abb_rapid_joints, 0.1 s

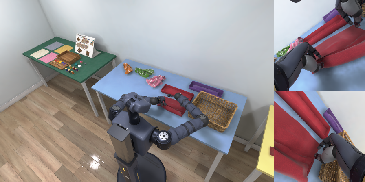R joints 90 33 -94 95 54 -76 61, 619 -134 60, -2 -18 -98, 100 6 -3, 7, tips 15 31 124, 15 63 125, 6 44 74, -10 40 66, -22 39 60. L joints 62 27 -72 115 21 -92 80, 548 39 43, 21 -7 -97, -98 -7 -21, 7, tips 15 -31 124, 16 -63 125, 6 -44 74, -10 -41 66, -21 -39 60. Torso joints 580. Base. Camera -466 -513 1336, 55 48 -69, 58 -81 -10
T_ROB_R: MoveAbsJ [90.1,32.6,-93.9,94.9,54.3,-76.5,60.8], vmax, fine, tool0;
T_ROB_R: g_MoveTo 7.2;
T_ROB_R: Set_thumb [15.0,31.0,123.9];
T_ROB_R: Set_index [15.3,62.6,125.0];
T_ROB_R: Set_middle [6.2,43.8,74.3];
T_ROB_R: Set_ring [-10.3,40.4,65.8];
T_ROB_R: Set_little [-21.6,39.0,59.5];
T_ROB_L: MoveAbsJ [62.1,27.0,-72.3,114.8,20.7,-91.6,80.0], vmax, fine, tool0;
T_ROB_L: g_MoveTo 7.3;
T_ROB_L: Set_thumb [14.8,-30.9,124.3];
T_ROB_L: Set_index [15.6,-62.8,125.3];
T_ROB_L: Set_middle [6.4,-43.6,74.2];
T_ROB_L: Set_ring [-9.7,-40.6,65.7];
T_ROB_L: Set_little [-21.4,-39.3,59.7];
Set_torso [580.3];
Set_base [0.0,0.0,0.0];

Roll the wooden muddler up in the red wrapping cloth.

T_ROB_R: MoveAbsJ [90.0,32.6,-93.9,94.8,54.3,-76.4,60.8], vmax, fine, tool0;
T_ROB_R: g_MoveTo 8.0;
T_ROB_R: Set_thumb [14.9,30.8,123.9];
T_ROB_R: Set_index [14.8,63.1,125.0];
T_ROB_R: Set_middle [6.1,43.7,74.8];
T_ROB_R: Set_ring [-10.3,40.3,65.8];
T_ROB_R: Set_little [-21.4,39.1,59.6];
T_ROB_L: MoveAbsJ [62.1,27.0,-72.2,112.8,20.6,-89.7,79.2], vmax, fine, tool0;
T_ROB_L: g_MoveTo 7.1;
T_ROB_L: Set_thumb [14.8,-31.1,124.3];
T_ROB_L: Set_index [15.3,-63.1,125.3];
T_ROB_L: Set_middle [6.4,-43.6,74.4];
T_ROB_L: Set_ring [-9.7,-40.6,65.9];
T_ROB_L: Set_little [-21.2,-39.3,59.7];
